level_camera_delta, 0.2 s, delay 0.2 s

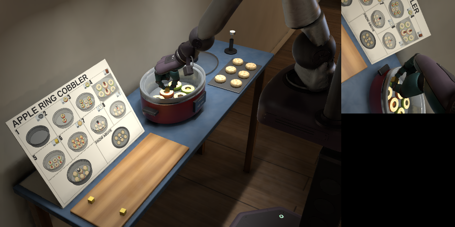R -20 695 1101, 4 97 25, -99 0 17, 3, tips 15 35 124, 16 60 125, 7 45 65, -10 43 57, -22 41 53. Base. Camera 890, -1 59 81, 100 2 0

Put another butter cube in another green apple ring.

R512500603500521500497t501507498i501494498m500500500r500499500l501499500
